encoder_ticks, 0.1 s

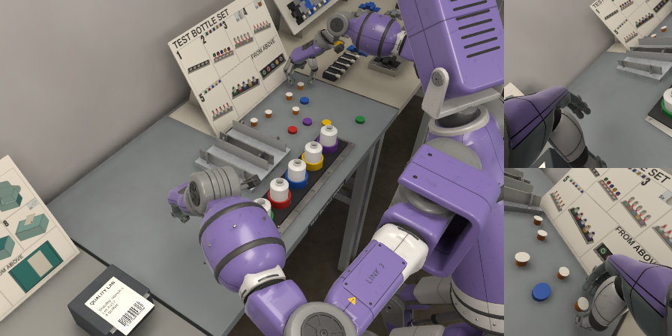R joints 90 53 -54 64 88 -60 -30, 632 -369 33, 0 0 -100, 87 50 0, 36, tips 15 21 124, 24 73 125, 6 72 125, -10 40 67. L joints 124 91 -87 121 -95 62 -164, 450 346 152, 0 0 -100, -96 27 0, 80, tips 15 1 124, 24 -94 126, 6 -94 125, -10 -40 66. Torso joints 400. Base. Camera -17 792 922, 42 -58 -70, -81 -58 -1
3076,2657,1431,2772,3044,1362,1709,36,15,21,124,24,73,125,6,72,125,-10,40,67,3462,3088,1063,3427,962,2755,187,80,15,1,124,24,-94,126,6,-94,125,-10,-40,66,400,0,0,2048

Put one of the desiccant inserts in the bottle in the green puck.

3064,2650,1430,2764,3039,1373,1702,15,15,33,124,24,61,125,6,60,125,-10,40,67,3462,3088,1063,3427,962,2755,187,79,15,0,124,24,-93,126,6,-94,125,-10,-40,66,400,0,0,2048
